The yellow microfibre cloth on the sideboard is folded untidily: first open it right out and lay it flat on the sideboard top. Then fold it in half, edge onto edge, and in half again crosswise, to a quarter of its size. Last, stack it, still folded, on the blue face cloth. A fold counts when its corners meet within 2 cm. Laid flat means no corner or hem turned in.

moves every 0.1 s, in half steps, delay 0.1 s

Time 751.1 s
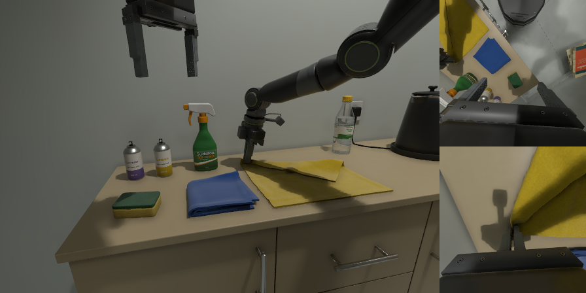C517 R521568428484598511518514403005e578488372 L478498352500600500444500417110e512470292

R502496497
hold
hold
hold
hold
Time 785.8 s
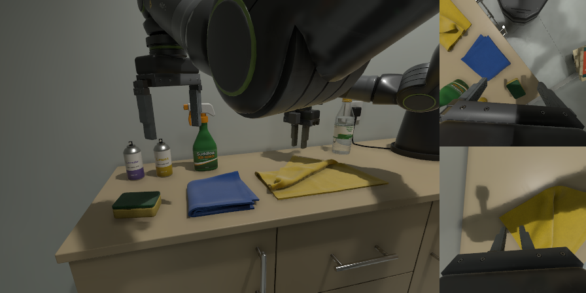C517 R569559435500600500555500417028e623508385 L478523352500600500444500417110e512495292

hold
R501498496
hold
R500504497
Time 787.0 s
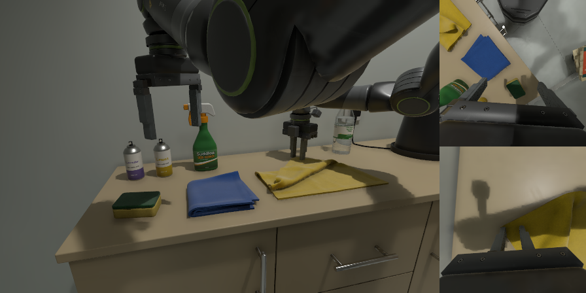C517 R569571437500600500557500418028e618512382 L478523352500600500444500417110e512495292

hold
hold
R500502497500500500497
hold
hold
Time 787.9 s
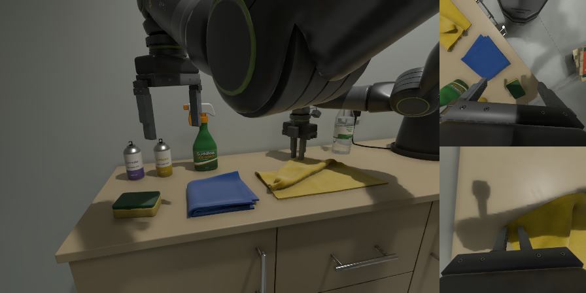C517 R569571437500600500557500418019e618512382 L478523352500600500444500417110e512494292

R502502497500500500497
hold
R502500497500500500497
hold
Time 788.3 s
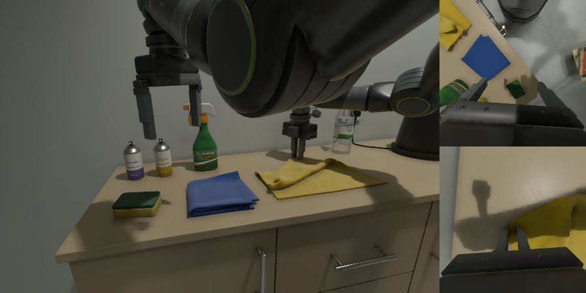C517 R569571437500600500557500418013e618512382 L478523352500600500444500417110e512494292

R502502497500500500497
hold
R501502496500500500497
hold
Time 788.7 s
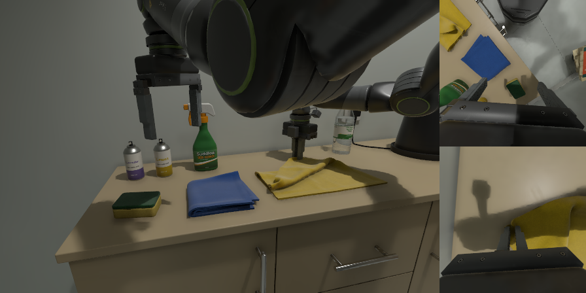C517 R569571437500600500557501418007e618512382 L478523352500600500444500417110e512494292

R502502497498502499497
hold
R501502496500500500500
hold
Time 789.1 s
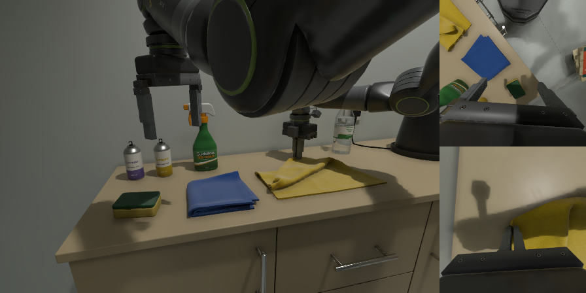C517 R569571437500600500557500418004e618511382 L478523352500600500444500417110e512494292

hold
R502500497500500500507
hold
hold
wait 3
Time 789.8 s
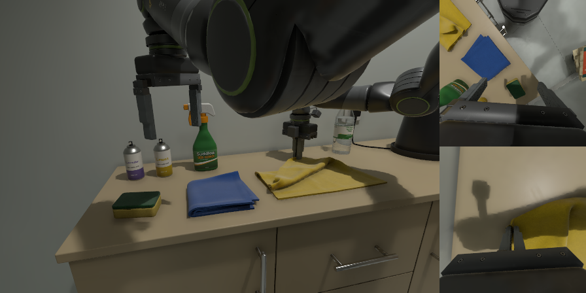C517 R569571437500600500557500418005e618512382 L478523352500600500444500417110e512495292

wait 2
R507486490503502502500
R513468482508502506500
R521450471513500509500
R531436461517500510500
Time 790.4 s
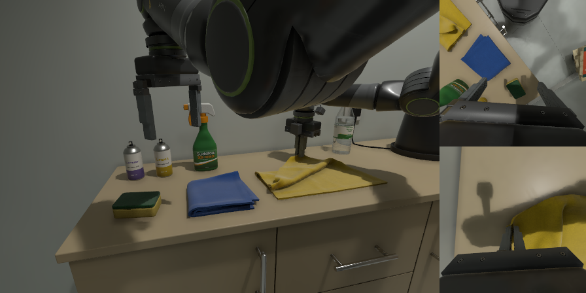C517 R571565434496600506556507418005e628511381 L478523352500600500444500417110e512495292

R539436449518500513500
R542444442518500513500
R547454435519500514500
R549466432519500514500
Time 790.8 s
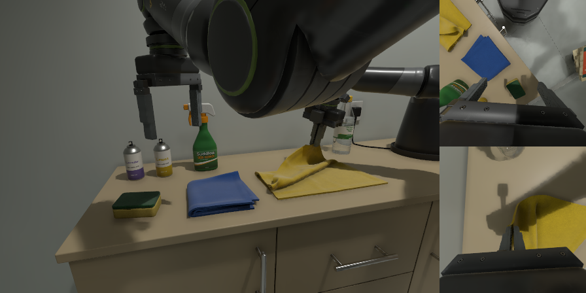C517 R581553422486597521555525420004e654502377 L478523352500600500444500417110e512495292

R553486427519500514500
R553504427519500514500
R552522429519500514500
R549536432519498514500
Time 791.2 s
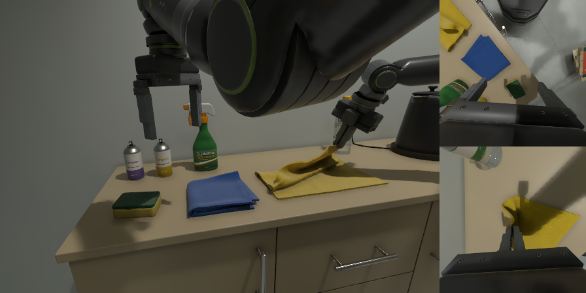C517 R592554406476591535551542425004e674492366 L478523352500600500444500417110e512494292

R545540439518498513500
R540538445516500512500
R532528456514502508500
R522518469511500505500
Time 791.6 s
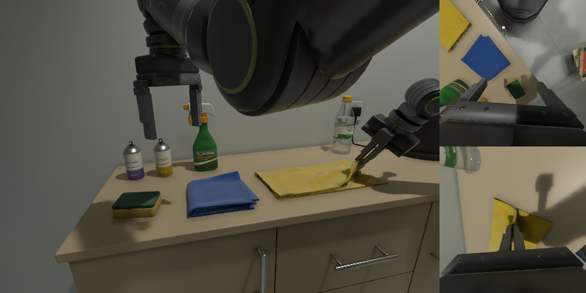C517 R601562395469583546547555431004e684497344 L479523352500600500444500417110e512494292

R510508483
hold
R500500500
hold
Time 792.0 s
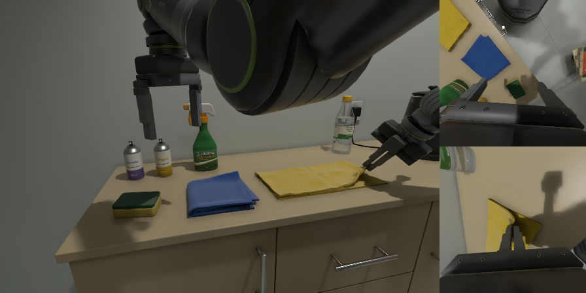C517 R602563393467582547547557433004e685497340 L478523352500600500444500417110e512494292

hold
R501498496
R504504491503500502500
R511512485505500504500
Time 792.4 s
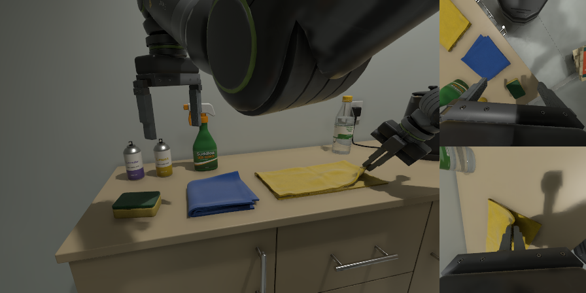C517 R602564392467581548547558433004e685498338 L478523352500600500444500417110e512494292

R512514484506500505500
R511512485506500505500
R507508490
R504502495
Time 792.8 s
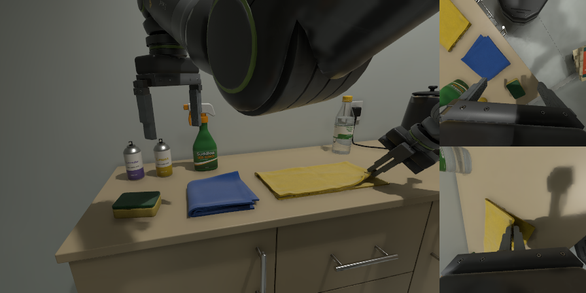C517 R604567390465579551545562435004e686499331 L478523352500600500444500417110e512494292

hold
hold
R500498497500500500524
hold
R501496498
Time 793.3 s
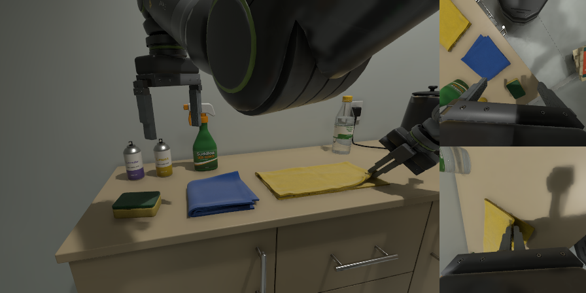C517 R604567390465579550545561435004e686499331 L478523352500600500444500417110e512494292

hold
hold
hold
hold
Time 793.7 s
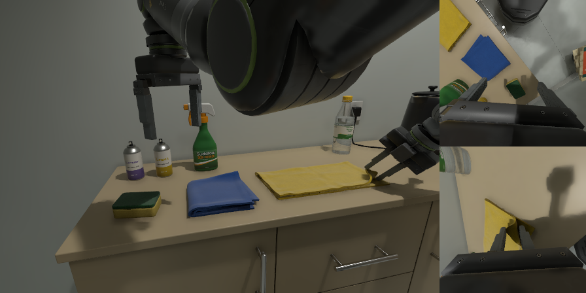C517 R605567390465579550545561435028e686499331 L478523352500600500444500417110e512494292

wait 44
R500498497
R500496497
R503490492
R507484488500502500500
R508480489497504498500
R505478489491508496500
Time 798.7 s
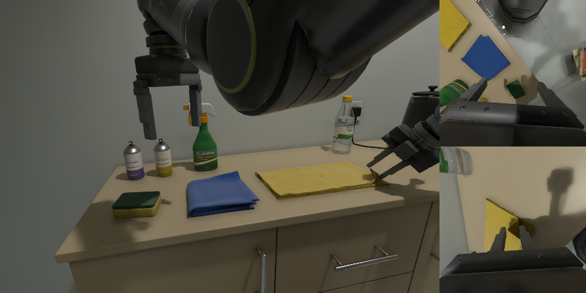C517 R605564388466580550544560434028e687496332 L478523352500600500444500417110e512494292

R500474493486512492500
R495470496481516489500
R486474502477518488500
R478478506478518489500
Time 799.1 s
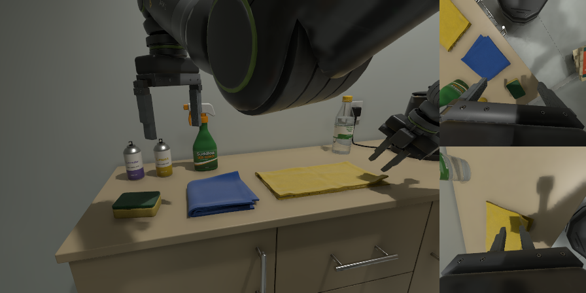C517 R604558388477588541540547421028e685494345 L478523352500600500444500417110e512494292

R481482506484514491500
R486488502489510492500
R493494500
hold
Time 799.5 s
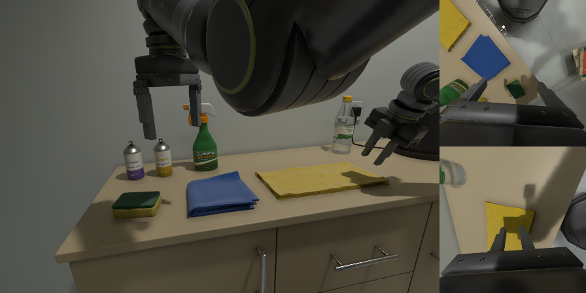C517 R601556389486593535536537414028e679497353 L478523352500600500444500417110e512494292

R501498498500500500500
hold
R498498499500502500500
R490496497500508503500
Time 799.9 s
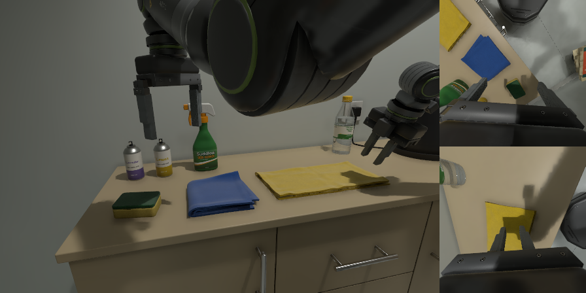C517 R601556390486593534535537414028e679497353 L478523352500600500444500417110e512494292

R481494496498514506500
R470494498497522508500
R461494499497528510500
R456492500497532510500
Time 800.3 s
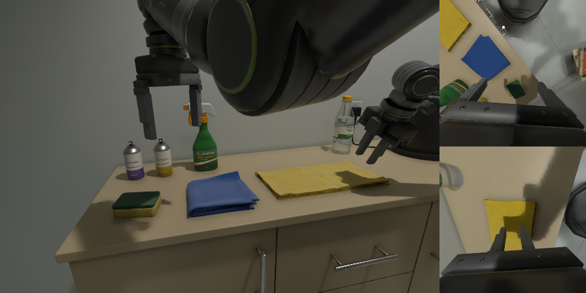C517 R595555390486593535519537409028e673506351 L478523352500600500444500417110e512494292

R454492499497534510500
R454492499497534510500
R454494499496534512500
R454494499496534512500
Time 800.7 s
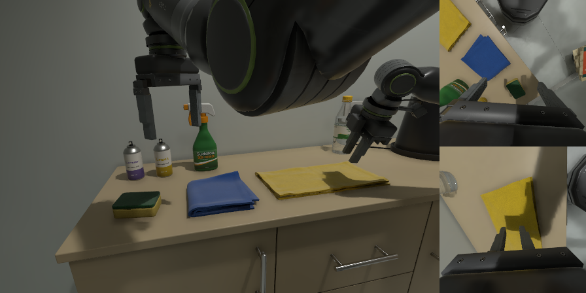C517 R584554390487593536491535407028e659519349 L478523352500600500444500417110e512494292

R455496497497534510500
R455496497496534509500
R454496496495534511500
R454498496496534512500
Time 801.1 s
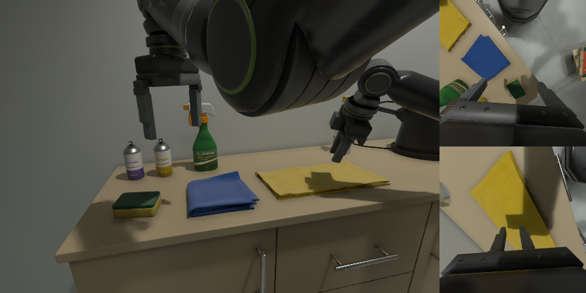C517 R574553390489593535464530411028e644528346 L478523352500600500444500417110e512494292

R455500497497534510500
R456500495497534510500
R455500494497534510500
R454502496497534510500
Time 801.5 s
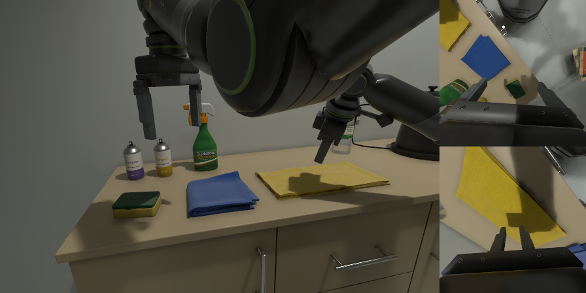C517 R564554389491593536440523424028e628534342 L478523352500600500444500417110e512494292

R456504495496534512500
R455504494496534512500
R455502494497534510500
R455504494497534510500
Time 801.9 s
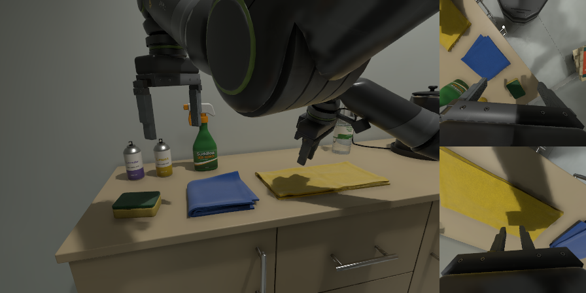C517 R553555389492593535420515442028e615537338 L478523352500600500444500417110e512494292

R455506494496534512500
R455506494496534512500
R455506494497532510500
R458506494497532510500
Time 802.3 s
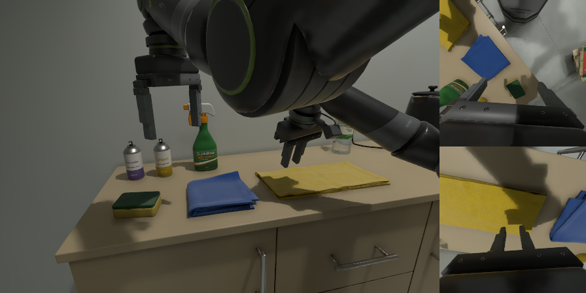C517 R543557388494594534407507464028e604537335 L478523352500600500444500417110e512494292

R460506493497530510500
R470504493499522509500
R481502496499514504500
R490500497500508503500
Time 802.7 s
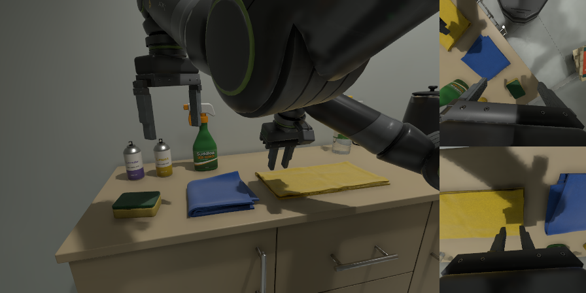C517 R536558387494594533402501481028e597536334 L478523352500600500444500417110e512494292

hold
hold
hold
R500510497496500499500
R500522497488500499500
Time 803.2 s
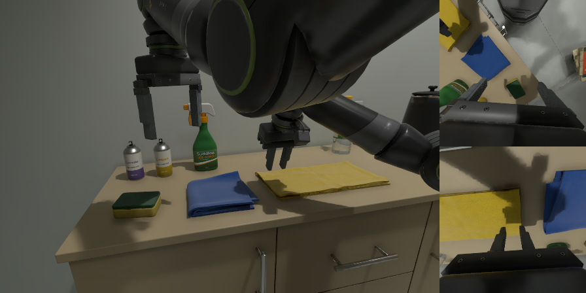C517 R536558387494594533402500483028e597536334 L478523352500600500444500417110e512494292

R498534499482500497500
R498542499478500496500
R501536498475500497500
R501524498478500496500
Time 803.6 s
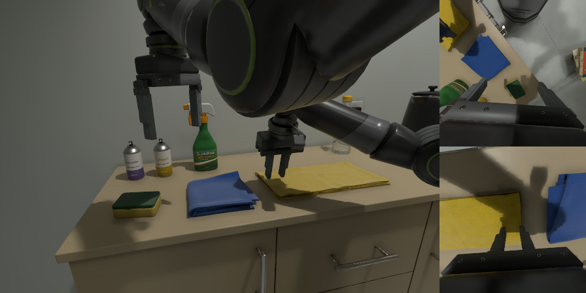C517 R535567387497598519401500483028e598534342 L478523352500600500444500417110e512494292

R500516497482500497500
R500510497487500498500
hold
hold
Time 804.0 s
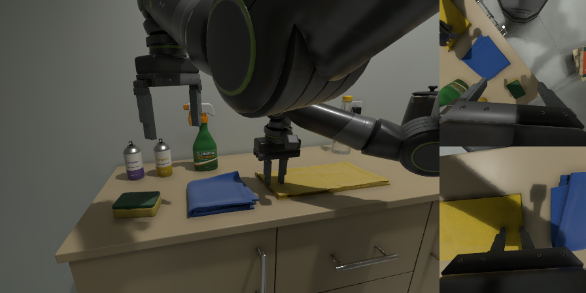C517 R535570387499600507401500483028e597533347 L478523352500600500444500417110e512494292

hold
R502500497500500500497
hold
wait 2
R501500496500500500497
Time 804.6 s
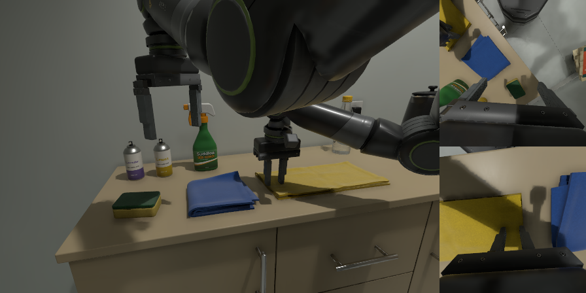C517 R535570387499600507401500483025e597533347 L478523352500600500444500417110e512494292

hold
R500500497500500500497
hold
R501500498502500501497
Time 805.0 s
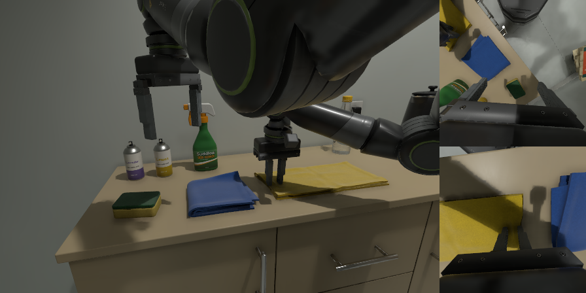C517 R535570387499600506401500483020e597533347 L478523352500600500444500417110e512494292

hold
R502500497500500500497
hold
R500502497500500500497
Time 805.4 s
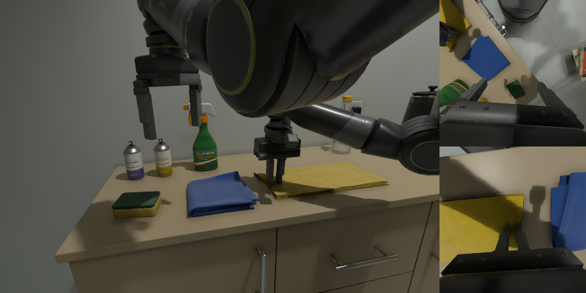C517 R535570387498600506401500483015e597533347 L478523352500600500444500417110e512494292

hold
R500500497500500500497
hold
R502500497503500500497
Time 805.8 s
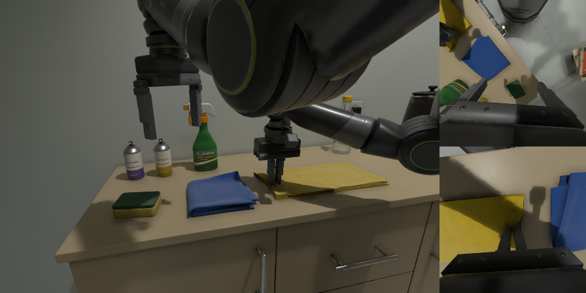C517 R535570387499600506401500483009e597533347 L478523352500600500444500417110e512494292

hold
R501500496500500500500
hold
hold
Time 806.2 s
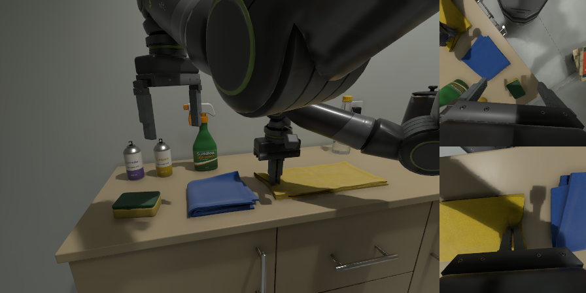C517 R535570387499600507401500483004e597533347 L478523352500600500444500417110e512494292

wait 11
R501500498500500500532
hold
hold
hold
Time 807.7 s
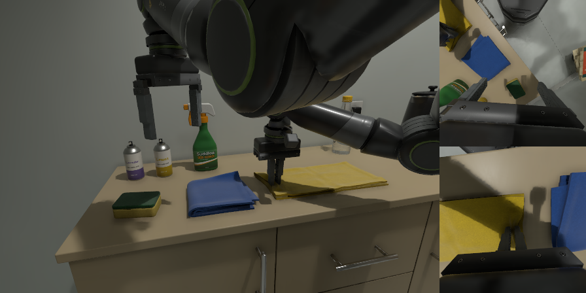C517 R535570387499600506401500483022e597533347 L478523352500600500444500417110e512494292

hold
hold
R501498496
hold
hold
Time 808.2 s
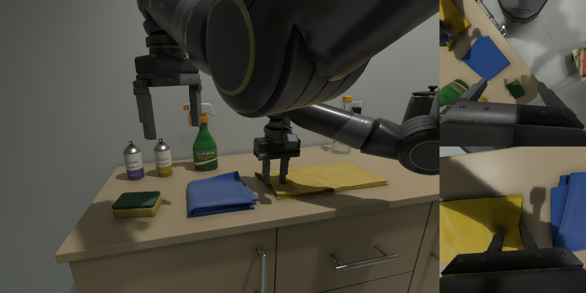C517 R535570387499600506401500483036e597533347 L478523352500600500444500417110e512494292

R501498498
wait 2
R500496497504500501500
R500492497509500501500
R500488497513500499500
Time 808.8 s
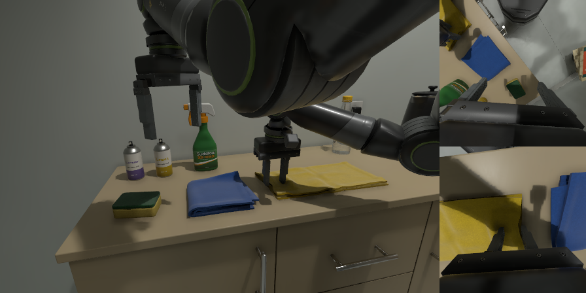C517 R535569387498600509401500483036e597533345 L478523352500600500444500417110e512494292

R500486497519500494500
R496484495520500490500
R495486496518500489500
R494488498517500490500
